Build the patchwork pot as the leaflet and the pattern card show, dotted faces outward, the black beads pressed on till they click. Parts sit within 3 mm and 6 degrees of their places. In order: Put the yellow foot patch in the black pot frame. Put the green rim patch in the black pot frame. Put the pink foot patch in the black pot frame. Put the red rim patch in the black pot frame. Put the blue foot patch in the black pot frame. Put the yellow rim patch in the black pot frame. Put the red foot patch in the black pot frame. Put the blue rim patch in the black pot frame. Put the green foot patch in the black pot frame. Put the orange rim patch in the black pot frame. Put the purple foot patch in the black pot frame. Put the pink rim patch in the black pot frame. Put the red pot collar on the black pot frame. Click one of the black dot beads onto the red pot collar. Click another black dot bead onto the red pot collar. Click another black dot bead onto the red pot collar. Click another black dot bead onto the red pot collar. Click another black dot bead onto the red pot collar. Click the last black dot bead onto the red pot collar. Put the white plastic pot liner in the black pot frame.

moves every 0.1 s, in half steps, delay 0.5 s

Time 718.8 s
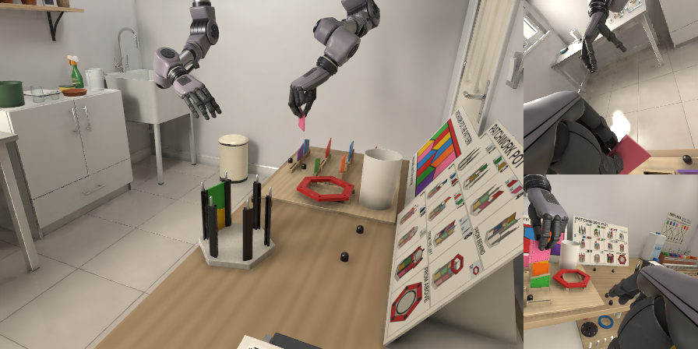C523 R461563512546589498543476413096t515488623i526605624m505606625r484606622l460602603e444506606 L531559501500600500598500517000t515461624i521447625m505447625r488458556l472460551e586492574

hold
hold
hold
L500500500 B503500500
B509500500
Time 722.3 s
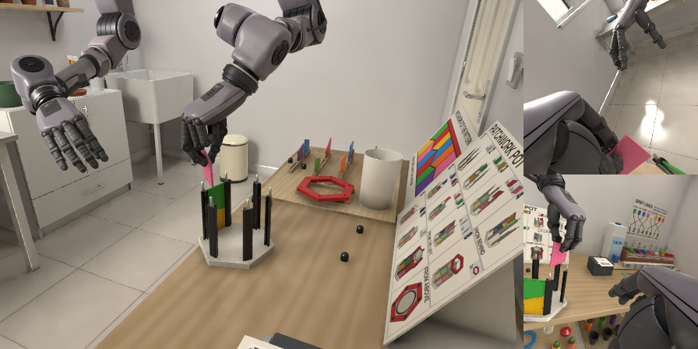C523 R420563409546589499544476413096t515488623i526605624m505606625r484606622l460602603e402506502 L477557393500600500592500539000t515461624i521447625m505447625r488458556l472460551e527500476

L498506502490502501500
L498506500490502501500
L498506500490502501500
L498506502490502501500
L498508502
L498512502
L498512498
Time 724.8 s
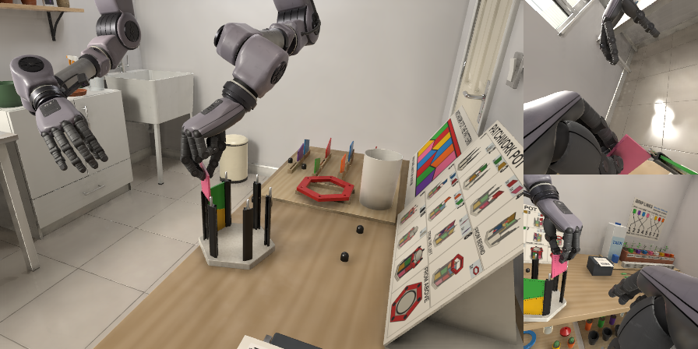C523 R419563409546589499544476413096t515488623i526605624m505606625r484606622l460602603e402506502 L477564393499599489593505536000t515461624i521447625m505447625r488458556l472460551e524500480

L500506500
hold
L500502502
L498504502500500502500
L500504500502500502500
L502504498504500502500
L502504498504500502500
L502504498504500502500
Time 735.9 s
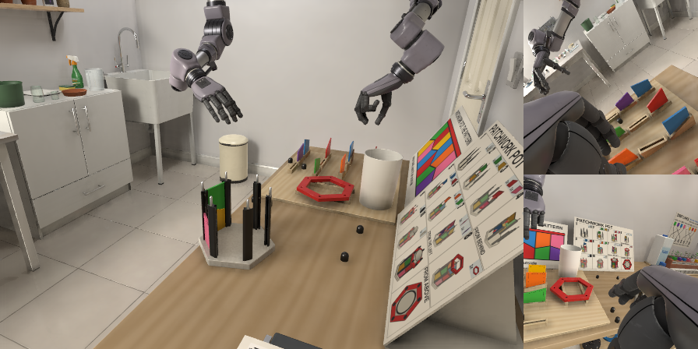C523 R479563503547589499544476414096t515488623i526605624m505606625r484606622l460602603e459506594 L584561495501600500593499462018t515470625i522437625m505437626r489460566l473462559e626470545

B484503500
hold
hold
hold
hold
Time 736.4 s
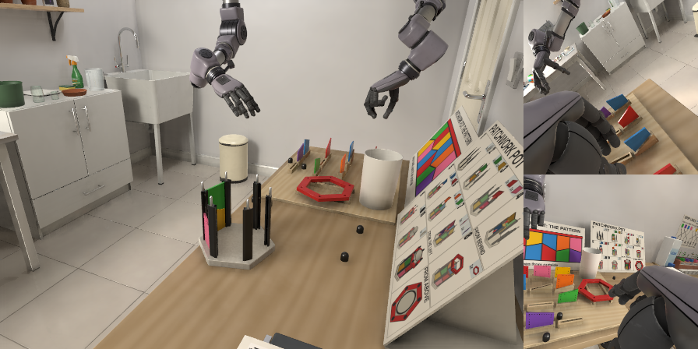C523 R491563522547589499544476414096t515488623i526605624m505606625r484606622l460602603e473506616 L596561514501600500593499462018t515470625i522437625m505437626r489460566l473462559e639470566

hold
hold
L500508500
L500516500
L496524500
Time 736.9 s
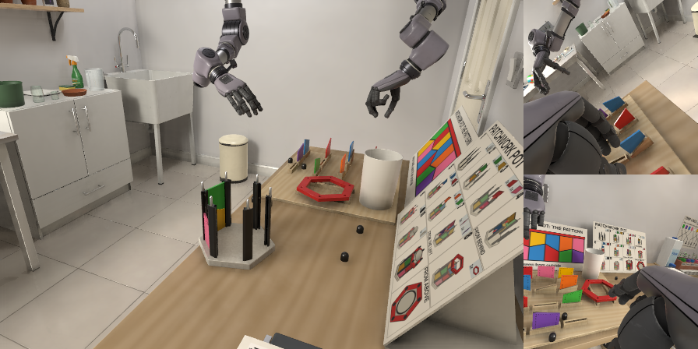C523 R492563523546589499544476414096t515488623i526605624m505606625r484606622l460602603e474506617 L597561515501600500593499462018t515470625i522437625m505437626r489460566l473462559e640470568

L496532498
L498538498
L500542500
L498542500
L498544498500500500500
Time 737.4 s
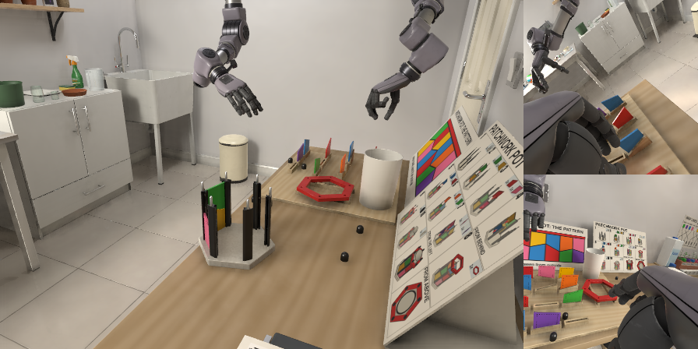C523 R492563523546589499544476414096t515488623i526605624m505606625r484606622l460602603e474506617 L597564515501600500593499462018t515470625i522437625m505437626r489460566l473462559e638472568

L498544498
L498542500
L498544500
L498544500
L498540500
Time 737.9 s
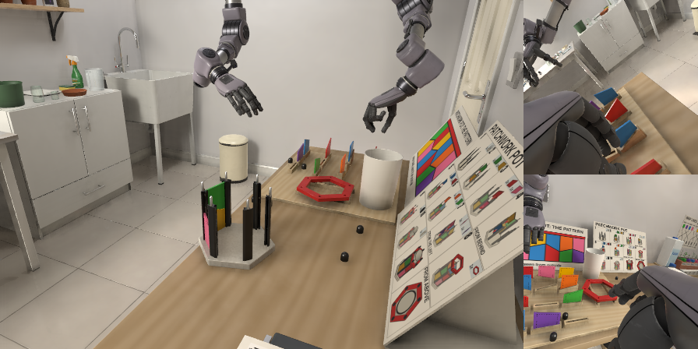C523 R492563523546589499544476414096t515488623i526605624m505606625r484606622l460602603e474506617 L596575515500600500593500462018t515470625i522437625m505437626r489460566l473462559e629483570

L500536500
L502526500
L500518500
L500510500
hold
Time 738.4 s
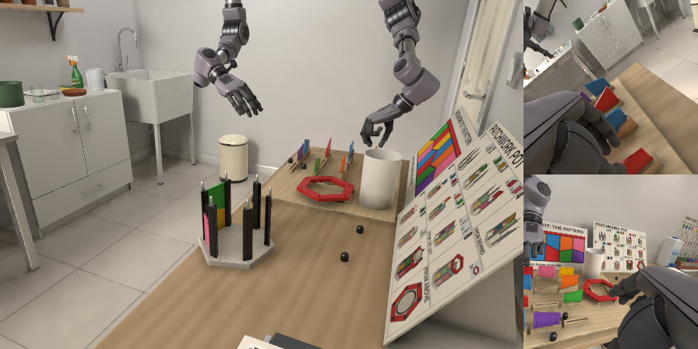C523 R492563523546589499544476414096t515488623i526605624m505606625r484606622l460602603e474506617 L596587515500600500593500462018t515470625i522437625m505437626r489460566l473462559e619491568

hold
hold
hold
hold
L500500498
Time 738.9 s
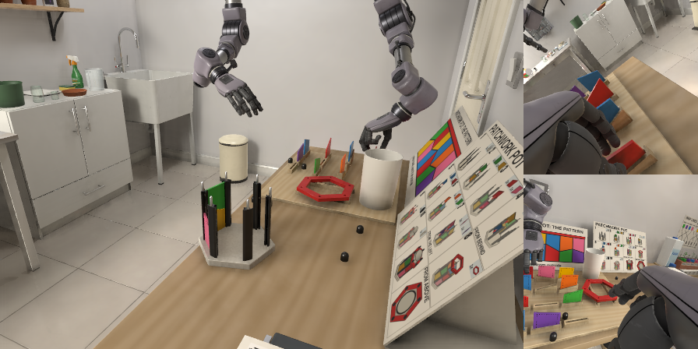C523 R492563523546589499544476414096t515488623i526605624m505606625r484606622l460602603e474506617 L596592515500600500593500462018t515470625i522437625m505437626r489460566l473462559e614494565

hold
L500500498
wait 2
Lt500495500i500502501m500504500
Lt500494500i500504501m500505500
Lt500494500i500505500m500506500
Lt500494500i499507500m500506500
Lt500495500i499507500m500506500
Lt500494500i499506500m500506500
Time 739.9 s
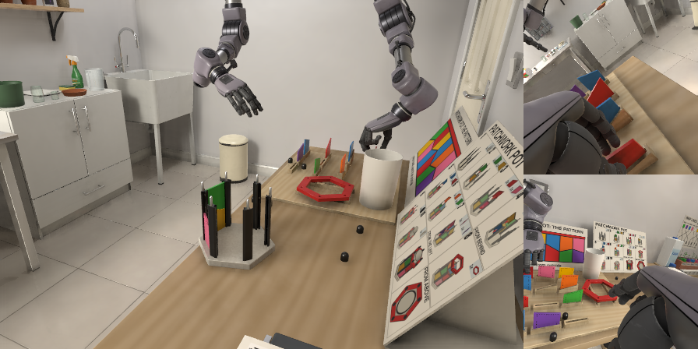C523 R492563523546589499544476414096t515488623i526605624m505606625r484606622l460602603e474506617 L596592515500600500593500462017t515469625i522437625m505438626r489460566l473462559e613494565

Lt501496499i500503499m500502499
Lt501489496i500504498m500504497r500500498l500500498
Lt502483493i499507496m500507495r500500497
L500500500t502482492i499508496m500509495l500500497
Li499509496m500510495r500500497
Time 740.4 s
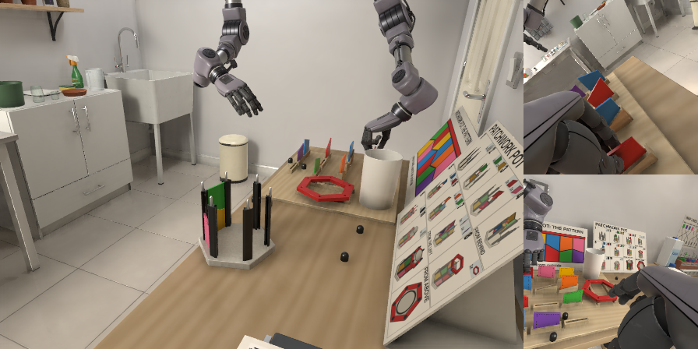C523 R492563523546589499544476414096t515488623i526605624m505606625r484606622l460602603e474506617 L596592515500600500593500462001t515462625i521445626m505446626r489460566l473462559e613494565

Li499509497r500500497l500500498
Lt503483494l500500498
L500494500r500500497l500500498
L500486500
L502474500m500509496r500499497l500499498
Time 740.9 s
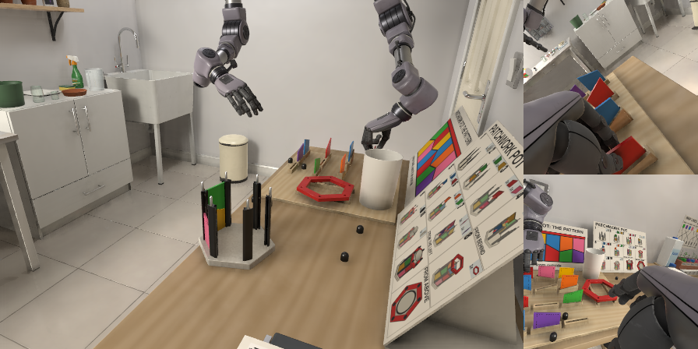C523 R492563523546589499544476414096t515488623i526605624m505606625r484606622l460602603e474506617 L596592515500600500593500462000t514460624i521446625m505446625r489460563l473462556e613494565

L502462500
L500454500
L500450500t502482493r500499499l500499498
L500448500
L500446500
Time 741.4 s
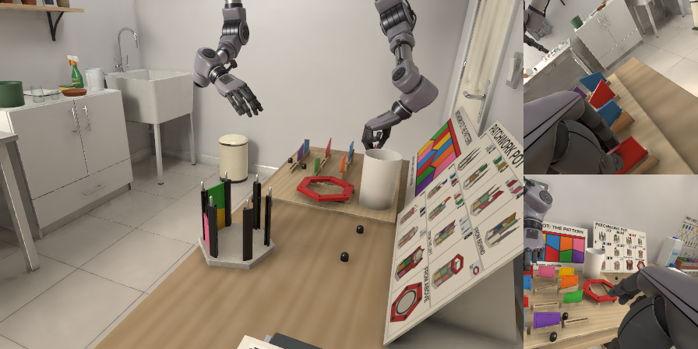C523 R492563523547589499544476414096t515488623i526605624m505606625r484606622l460602603e474506617 L595590515500600500593500462000t515460624i521446625m505446625r489460559l473462554e615494566

L498448500500494502500
L496448498500484502500
L486452497500478500500
L473456494500478500500
L459468493500478502500
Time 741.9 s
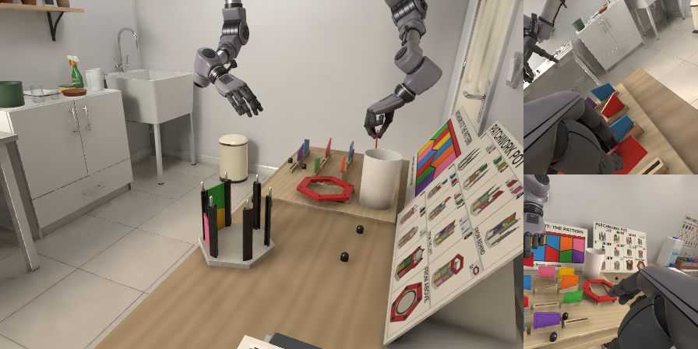C523 R492563523547588499544476414096t515488623i526605624m505606625r484606622l460602603e474506617 L596577515501600500593499462000t515460624i521446625m505447625r488458556l472461551e625487570

L451480490500478502500
L449488490500478502500
L445490489500478502500
L447492490500478500500
L447492492500478500500
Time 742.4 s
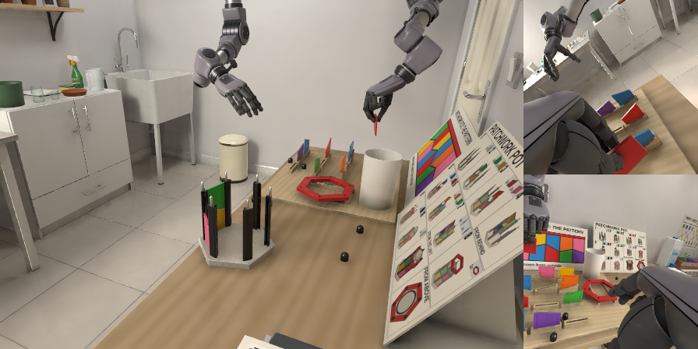C523 R492563523547588499544476414096t515488623i526605624m505606625r484606622l460602603e474506617 L591564514501600500597499478000t515460624i521446625m505447625r488458556l472461551e637475571

L445492493500478500500
L447492490500478500500
L445492491500478500500
L445490493500478500500
L443490491498478500500
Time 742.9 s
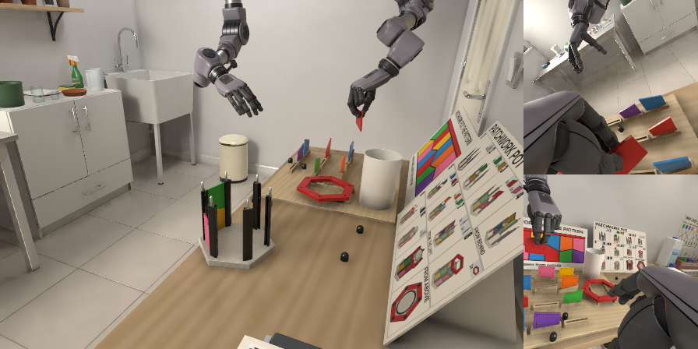C523 R492563523546589499544476414096t515488623i526605624m505606625r484606622l460602603e474506617 L577560511500600500600500499000t515460624i521446625m505447625r488458556l472461551e632480575

L445492489498478500500
L447492490500478500500
L453492492500480498500
L461494493500484498500
L472494496500490500500
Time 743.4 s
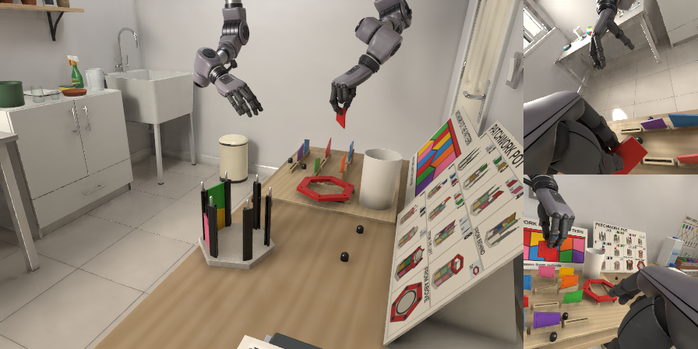C523 R492563523546589499544476414096t515488623i526605624m505606625r484606622l460602603e474506617 L562558509500600501598500520000t515460624i521446625m505447625r488458556l472461551e619491583

L482496498500494500500
hold
hold
hold
L500500500
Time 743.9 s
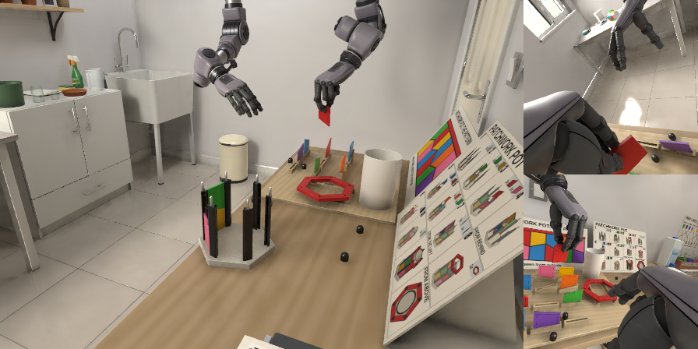C523 R492563523546589499544476414096t515488623i526605624m505606625r484606622l460602603e474506617 L549556507500600501593500537000t515460624i521446625m505447625r488458556l472461551e600500589

B502500500
B507499500
B515497500
B524495500
B531494500
B538494500
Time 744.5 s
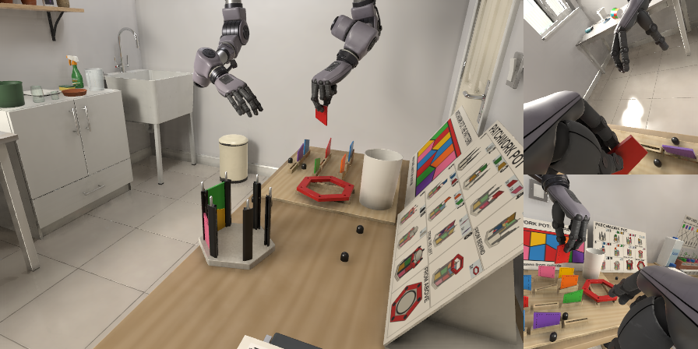C523 R492563523546589499544476414096t515488623i526605624m505606625r484606622l460602603e474506617 L548556507500600501592499539000t515460624i521446625m505447625r488458556l472461551e596501590

B545492500
B550491500
B555490500
B559490500
B563489500
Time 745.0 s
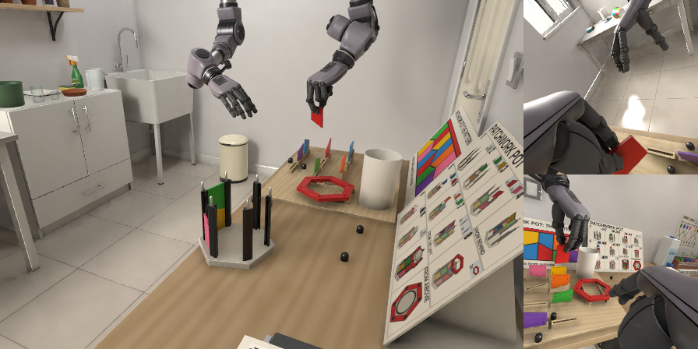C523 R487563515546589499544476414096t515488623i526605624m505606625r484606622l460602603e468506609 L543556499500600501592500539000t515460624i521446625m505447625r488458556l472461551e591501581

B565488499
B568487499
B568488500
B569488500
B569488500
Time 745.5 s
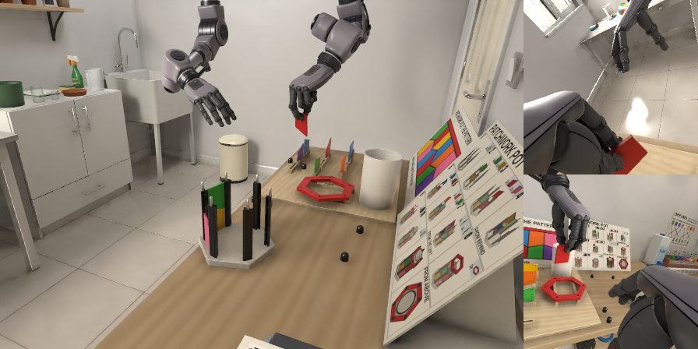C523 R472563491547588499544476414096t515488623i526605624m505606625r484606622l460602603e453506584 L528556474500600501592499539000t515460624i521446625m505447625r488458556l472461551e575501557

B568488500
B563488500
B560489500
B555490500
B551491500
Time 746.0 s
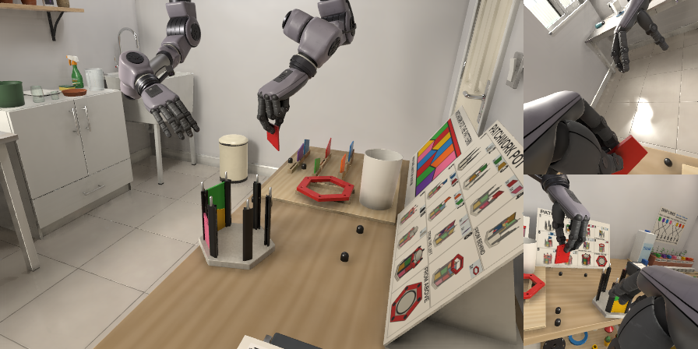C523 R451563459547589499544476414096t515488623i526605624m505606625r484606622l460602603e433506553 L507556442500600501592500538000t515460624i521446625m505447625r488458556l472461551e555501525

B546492500
B540493500
B532494500
B524495500
B517497500
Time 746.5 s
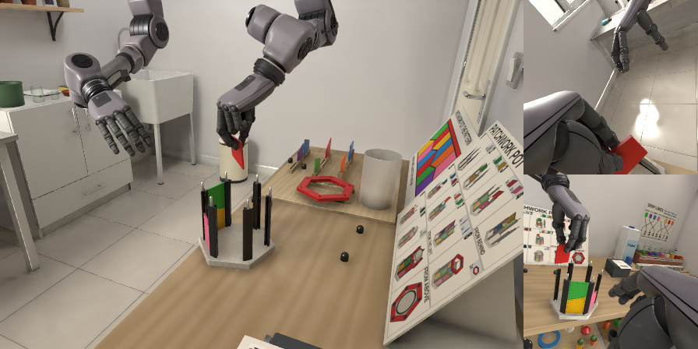C523 R433563429546589499544476414096t515488623i526605624m505606625r484606622l460602603e414506523 L489556412500600501592500538000t515460624i521446625m505447625r488458556l472461551e537501495

B509499500
hold
hold
hold
hold
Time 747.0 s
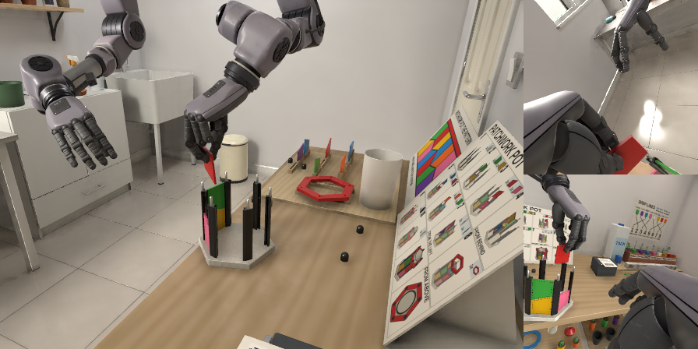C523 R421563412546589499544476414096t515488623i526605624m505606625r484606622l460602603e403506505 L477556395500600501592499538000t515460624i521446625m505447625r488458556l472461551e526501478

hold
L500502500
L502504500498502504500
L504506500499504506500
L506508497499506506500
